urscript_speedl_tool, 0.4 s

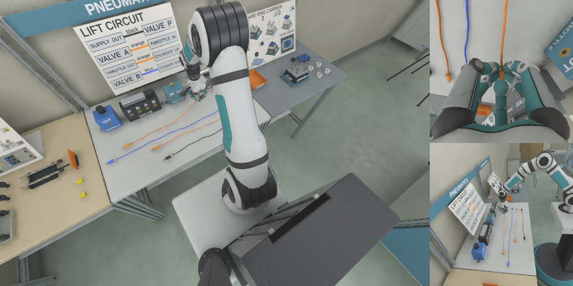R -82 697 678, 8 99 11, 2 -11 99, 18, tips 0 -19 146, 18 -5 146, 8 8 145, 12 -17 93, -9 -5 145. Base. Camera 773, 0 87 49, 100 0 0

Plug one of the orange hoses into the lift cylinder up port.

speedl(in_tool([-0.037, -0.014, -0.036, -0.09, 0.11, -0.94]), a=5)
rq_move(250)
set_thumb([0.000, 0.000, 0.000])
set_index([0.000, 0.000, 0.000])
set_middle([0.000, 0.000, 0.000])
set_ring([0.000, 0.000, 0.000])
set_little([0.000, 0.000, 0.000])
set_base([0.000, 0.000, 0.000])
